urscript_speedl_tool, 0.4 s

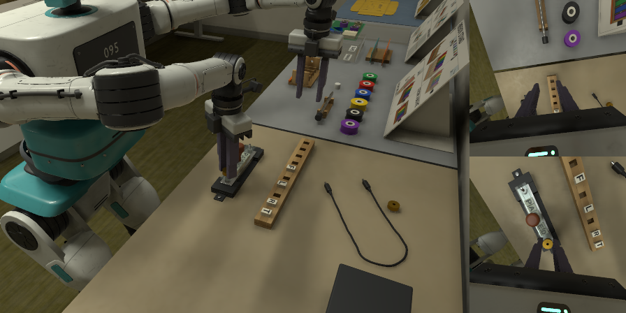R -18 556 741, -1 100 0, 54 1 -84, 25. L 203 457 949, 0 100 0, 91 0 -42, 44. Base. Camera 613, 0 57 82, 100 0 0

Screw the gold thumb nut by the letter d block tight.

speedl(in_tool([0.000, 0.001, 0.000, 0.01, 0.02, 1.34]), a=5) # right
rq_move(210) # right
speedl(in_tool([0.000, 0.000, 0.000, 0.00, 0.00, 0.00]), a=5) # left
rq_move(167) # left
set_base([0.000, 0.000, 0.000])
